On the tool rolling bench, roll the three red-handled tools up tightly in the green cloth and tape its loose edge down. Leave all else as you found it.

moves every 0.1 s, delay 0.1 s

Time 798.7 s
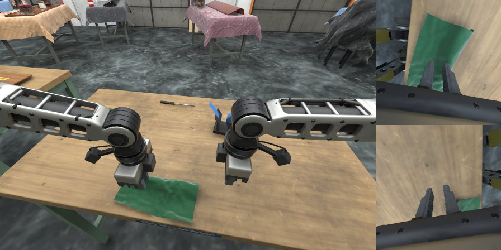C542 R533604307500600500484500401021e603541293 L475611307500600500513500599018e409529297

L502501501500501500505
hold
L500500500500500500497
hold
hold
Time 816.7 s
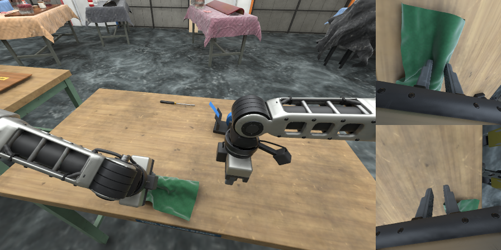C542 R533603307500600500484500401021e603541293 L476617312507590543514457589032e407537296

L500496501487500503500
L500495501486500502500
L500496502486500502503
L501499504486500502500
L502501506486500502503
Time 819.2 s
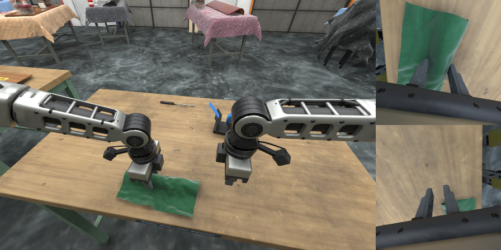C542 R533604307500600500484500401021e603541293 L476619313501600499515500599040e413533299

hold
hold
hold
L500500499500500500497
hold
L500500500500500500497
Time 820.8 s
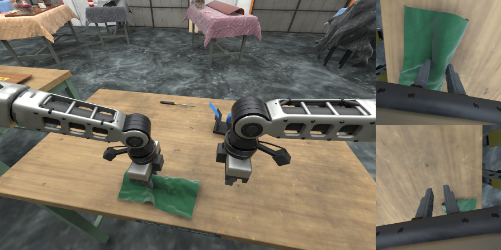C542 R533604307500600500484500401021e603541293 L476619313501600500515500599031e412533299

hold
L500504499
hold
L499503500
L499503500
hold
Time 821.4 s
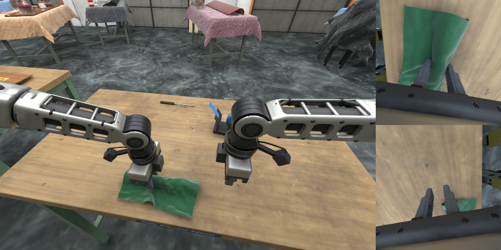C542 R533604307500600500484500401021e603541293 L477620313501600500515500599031e413533299

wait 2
L499503499500500501494
hold
L499503500500500500494
hold
L499502500
L499501500
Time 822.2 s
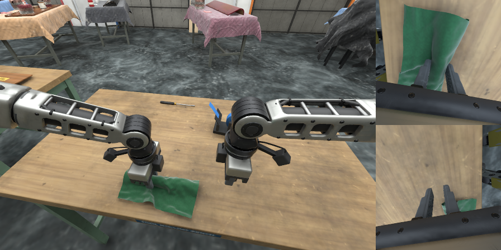C542 R533604307500600500484500401021e603541293 L476620313501600500515500599031e413533299

L499500500
L500498501
L500495502
L501492503
L500492502
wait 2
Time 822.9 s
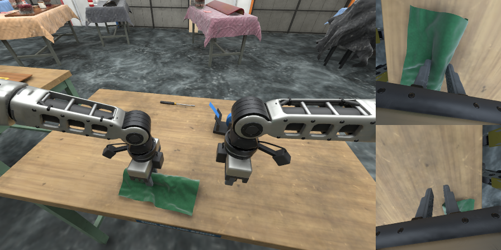C542 R533604307500600500484500401021e603541293 L476617314500600500515500599031e412532299

hold
hold
L501496504
L501492509
L502490510
L502491509500500500495
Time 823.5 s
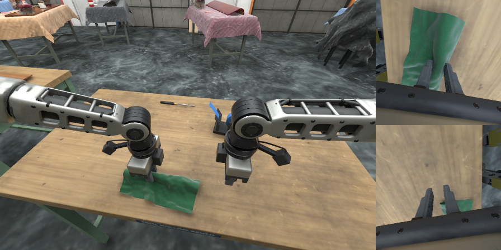C542 R533604307500600500484500401021e603541293 L477615316500600500515500599025e413531299

L502491509
L502490509
L502490509
L502490508
L501490508
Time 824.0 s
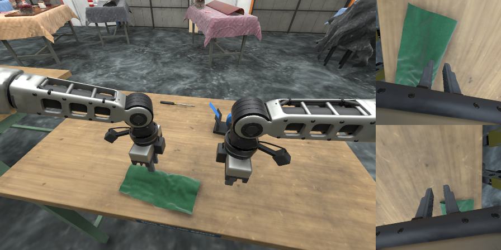C542 R533604307500600500484500401021e603541293 L478609321500600500515500599020e414528300

L501490508e504492501
L501491508
L501491508
L501490507
L500490506
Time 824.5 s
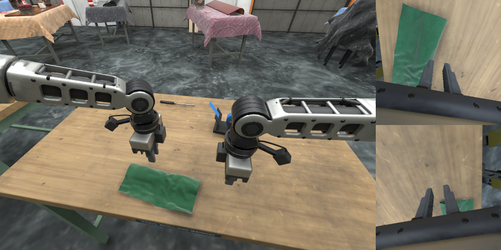C542 R533603307500600500484500401021e603541293 L478603326500600500515500599020e415525300

L500490507
L501491506
L501494504
hold
L500500500
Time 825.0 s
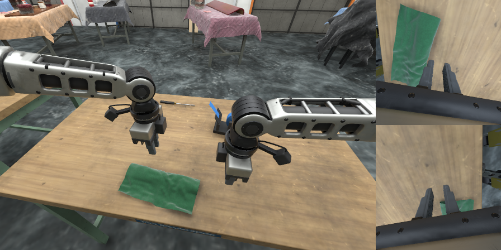C542 R533603307500600500484500401021e603541293 L478599328500600500515500599020e415523300

hold
L500502498500500500512
L499507492500501500500
L497513486500503500511
L497516485500504500500
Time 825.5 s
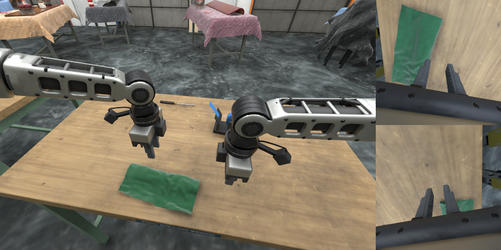C542 R533603307500600500484500401021e603541293 L478602325500600500517500598043e414525299

L498516486500503500512
L498514486500503500500
L498513487500503500511
L498514490500504500500
L499513494500503500500
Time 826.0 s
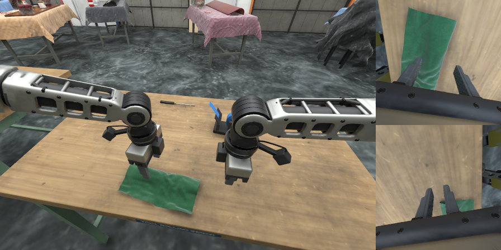C542 R533603307500600500484500401021e603541293 L477610318500600500524500597066e412528299

L500512497500502500500e503503502
L500513498
L500513499
L500512499
L499510499
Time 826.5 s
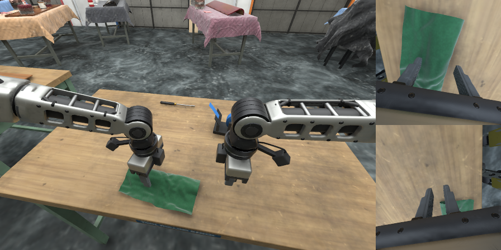C542 R533604307500600500484500401021e603542293 L477618317500600500526500597066e414532300

L500509499
L500507500
L500504500
hold
hold
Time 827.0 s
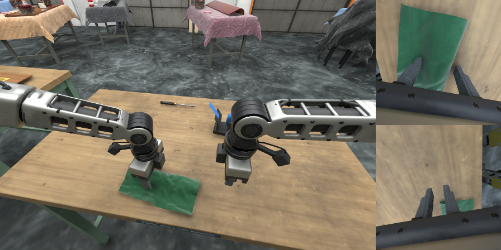C542 R533604307500600500484500401021e603542293 L477621317500600500526500597066e414534300

L500500500500500500496
hold
L500500500500500500495
hold
L500500500500500500496
hold
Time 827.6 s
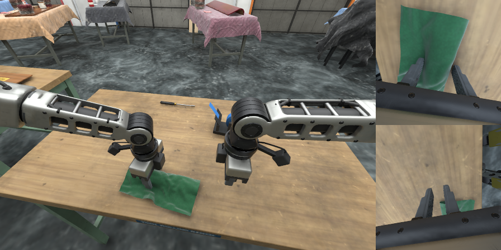C542 R533604307500600500484500401021e603542293 L477621317500600500526500597053e414534300

L500500500500500500496
hold
L500500500500500500496
hold
L500500500500500500496
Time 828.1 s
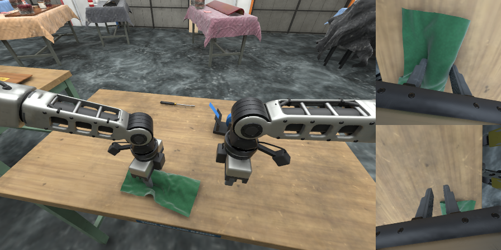C542 R533604307500600500484500401021e603542293 L477621317500600500526500597046e414534300

hold
L500500500500500500492
hold
hold
hold
L500500500500500500492
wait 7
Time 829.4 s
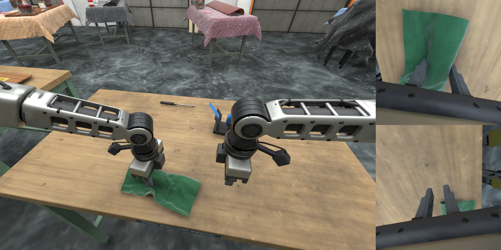C542 R533604307500600500484500401021e603542293 L477621317500600500526500597043e414534300

L500500500500500500515
L500500500500500500505
hold
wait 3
L501501500
L501501500501500500500
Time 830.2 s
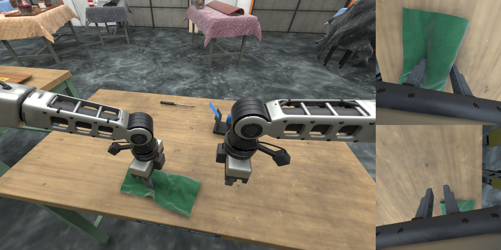C542 R533604307500600500484500401021e603542293 L477621317500600500526500597048e414534300

L500501501
L499501501501500499500
L500501500501500499503
L500501499
L499501499500500500506
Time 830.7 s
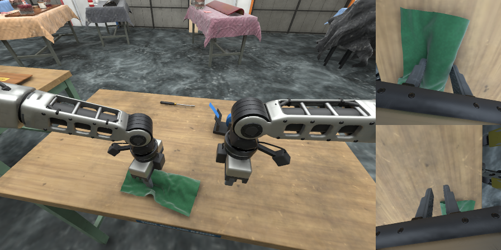C542 R533604307500600500484500401021e603542293 L477621317501600501526498597051e414534300

L499501498
L499501497500500500504
L499501497
L499501497500500500503
L499501497
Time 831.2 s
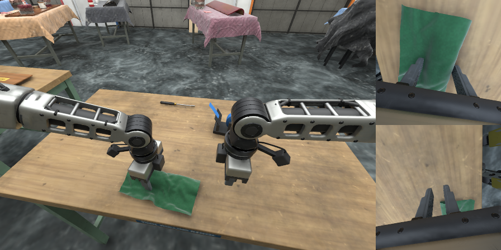C542 R533604307500600500484500401021e603542293 L477621316501600501526499597062e413534299

L499501497500500500504
L499501497
L499501498500500500504
hold
L499500500
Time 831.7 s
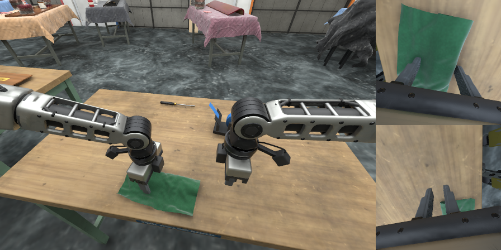C542 R533604307500600500484500401021e603542293 L476621314501600501526499597069e413534299

L499499500
L499495500
L500491500
L500489499499500501500
L501488499
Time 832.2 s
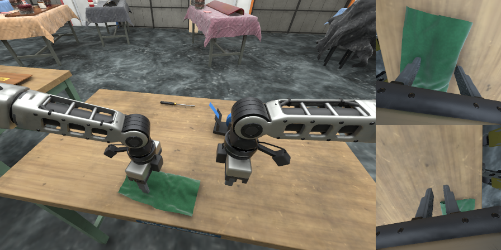C542 R533604307500600500484500401021e603542293 L476619314501600501526499597069e412533299

L501491500
L500496501
hold
L500500500
hold
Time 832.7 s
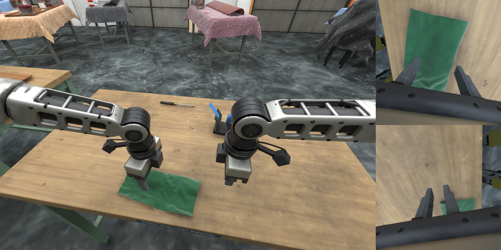C542 R533604307500600500484500401021e603542293 L476615314500600500526500597069e412531299

L499500498500500500482
L498500495e499496499
L498500493500500500466
L499500492
L499500494500500500482
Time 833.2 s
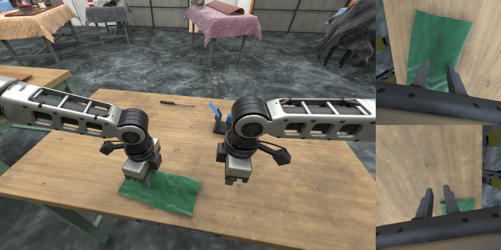C542 R533604307500600500484500401021e603541293 L476615311500600500526500597034e411530298

L499501496
hold
L499502500
L499504500
L499506500
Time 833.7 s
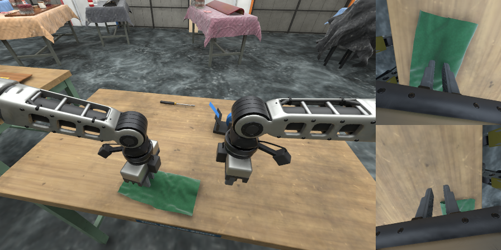C542 R533604307500600500484500401021e603541293 L475616310500600500526500597016e411530298

L500505500
hold
L500501500
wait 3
L501501501
L501501503
L501501505
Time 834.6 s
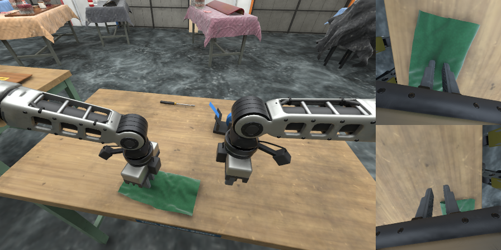C542 R533604307500600500484500401021e603541293 L475617311500600500526500597016e411531298

L502501505
L502501505
L501501504
L501502504
L502501505
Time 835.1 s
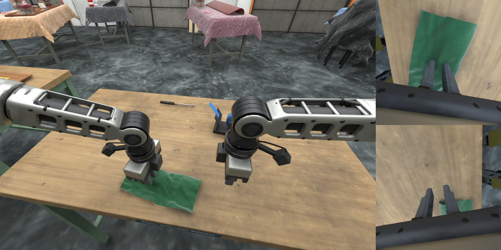C542 R533604307500600500484500401021e603541293 L476617313500600500526500597016e412531299

L502501506
L502501506
L501501504
L501501504
L501501505
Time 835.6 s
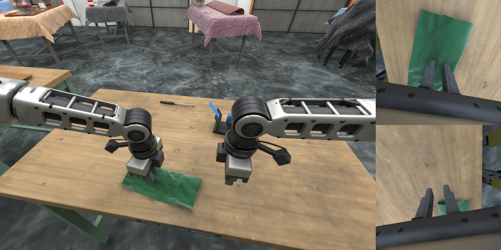C542 R533604307500600500484500401021e603541293 L477617316500600500526500597016e413532300

L501501505
L501502505
L502502504
L502501504
L501501505
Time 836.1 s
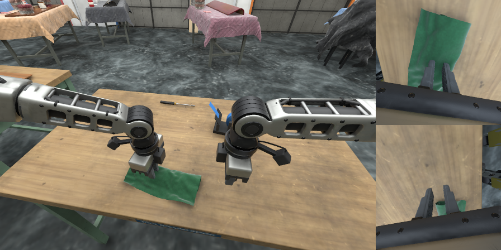C542 R533604307500600500484500401021e603541293 L477617318500600500526500597016e414532300

L501501505
L502501505
hold
hold
hold
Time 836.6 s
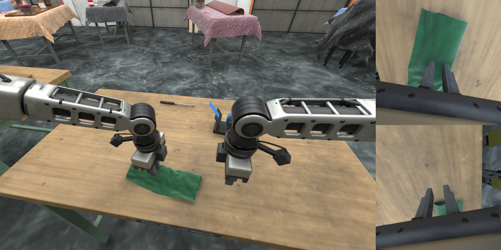C542 R533604307500600500484500401021e603541293 L478617320500600500526500597016e415532301

L500501502
L501501504500499500500
L501501505
L501501504
L501501504
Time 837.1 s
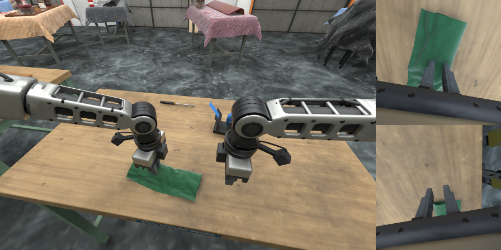C542 R533604307500600500484500401021e603541293 L478617322500600500525500597016e416532301

L501501505500499500500
L501501505
L501501505
L501501505
L501501505
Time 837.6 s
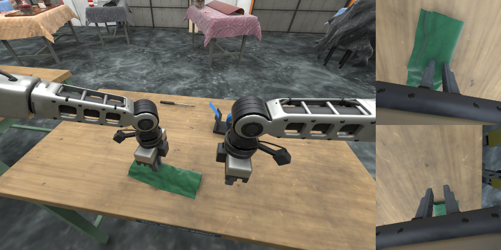C542 R533604307500600500484500401021e603541293 L479617324500600500524500597016e417533302

L501501505
L501501504500499500500
L501501505
L501501505
L501501505
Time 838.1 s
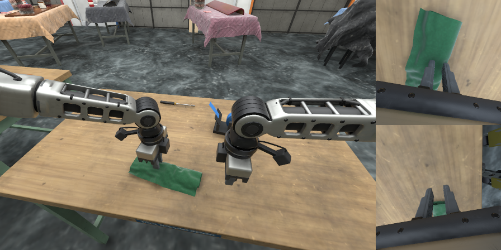C542 R533604307500600500484500401021e603541293 L479617327500600500523500597016e418533302

L502501505
L502501505500499500500
L502501505e505498502
L502501505
L501501505
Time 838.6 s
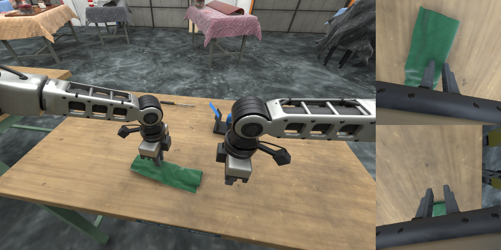C542 R533604307500600500484500401021e603541293 L480617330500600499522501597016e420533303

hold
hold
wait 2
L501498500500501500500
L501494500500502500500
L501493499501503500500
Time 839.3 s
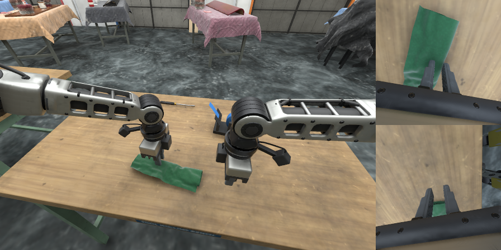C542 R533604307500600500484500401021e603541293 L481617330500600499523501597016e420533303

L500495497501503500500
L499497494
L497499491
L495500486
L495500484
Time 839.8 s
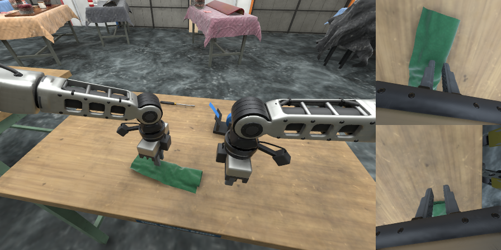C542 R533604307500600500484500401021e603541293 L480615327500600500526500597016e417531302

L496500485
L496501488
L497502492
L499504496
L500506498
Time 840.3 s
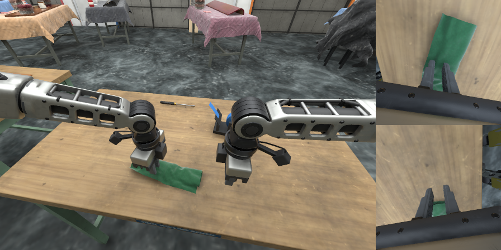C542 R533604307500600500484500401021e603541293 L478615320500600500526500597016e415532300

L500507499
L500505500
hold
hold
hold
L500501501
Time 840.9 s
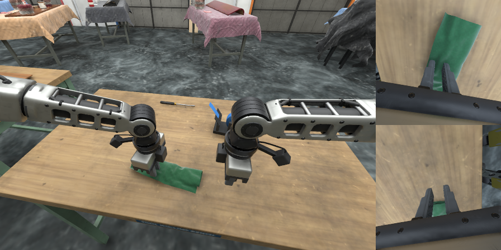C542 R533604307500600500484500401021e603541293 L478617320500600500526500597016e415533301

L501501503
L501502505
L501502506
Re501500500 L501502505e503498502
L501502505
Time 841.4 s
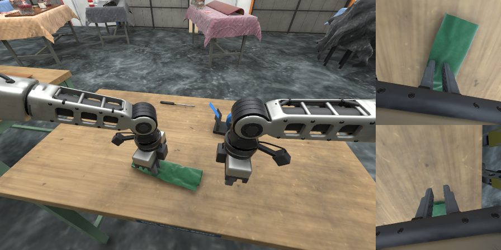C542 R533604308500600500484500401021e603541293 L479617322500600500526500597016e416532301

L501501506
L501501506
L501501505
L502501505
L502501505
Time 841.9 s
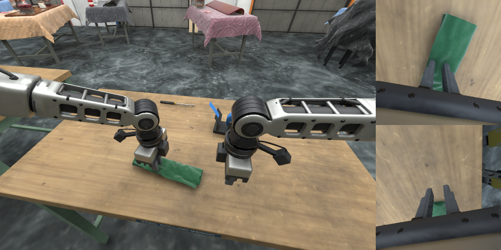C542 R533604307500600500484500401021e603541293 L479617325500600500526500597016e418532302

L502501505
L502501505
L501501505
L501501505
L501501505
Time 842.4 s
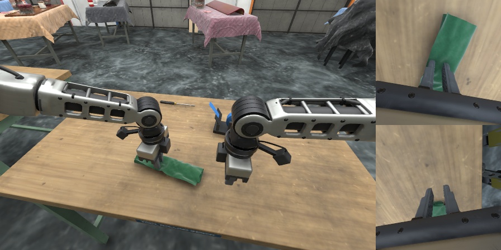C542 R533604307500600500484500401021e603541293 L480617327500600500526500597016e419532303

L501501506
L502501506
L502501505
L501501505
L501501505
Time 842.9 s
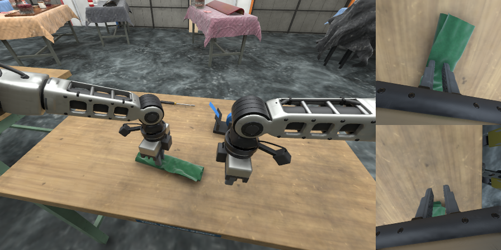C542 R533604307500600500484500401021e603541293 L481617330500600500526500597016e420533303

L502501505
L502501506
L502501506
L501502505
L501502505
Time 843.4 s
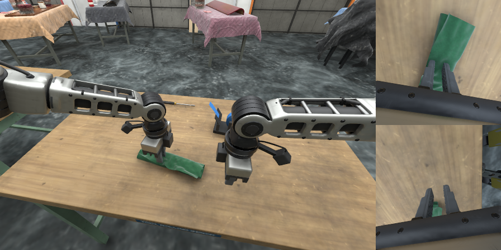C542 R533604307500600500484500401021e603541293 L481617333500600500526500597016e422533304

L502502505
L502502505
hold
hold
hold
R493503501500501500497 L499496500500500500497
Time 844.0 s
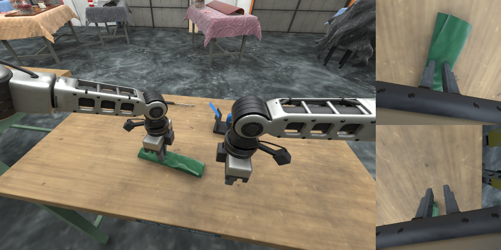C542 R533604307500600500484500401021e603541293 L482617335500600500526500597016e423534304

R485506503500502500493 L498491500500501500504
R481507504500503500500 L498490500
R481506505500504500496 L497493499
R480505505500503500500 L493496499500501500500
R477505506500503500500 L488499499e491495496
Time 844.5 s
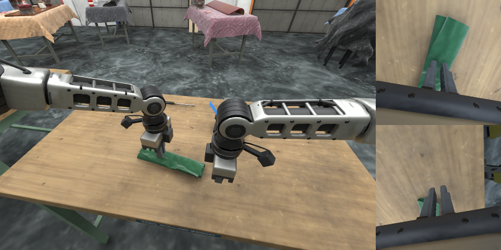C542 R524607309500600500479500402010e593544298 L481613334500600500527500596010e420532303

R473506508502504500500 L480500499500502500500
R469507509504504499496 L474500499500502500496
R465508510505504499500 L472500499499502500500
R465508510505504499495 L474500500499502500490
R472508508504504499500 L479500500
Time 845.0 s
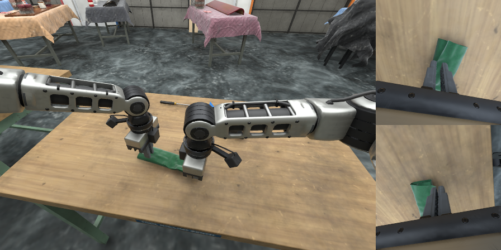C542 R507610314502600506472506404000e575547303 L468613334500600499531500595010e411531298

R480508506504504499500e477501504 L485500500500501500500
R490507503503503500500 L493502500
R497506501502501500500 L498504500
R500506501502500500500 L501507500
R500507501502500500500 L501509500e503501502
